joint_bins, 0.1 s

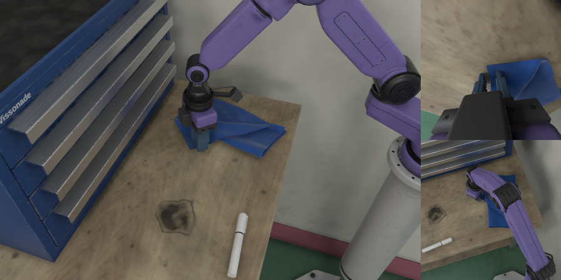R joints 31 -47 42 97 0 40 -27, 509 46 15, 0 0 -100, 69 -73 0, 25. Camera 283 639 668, 22 -66 -71, -95 -32 0

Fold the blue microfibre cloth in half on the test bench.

128 129 129 127 128 129 127 48
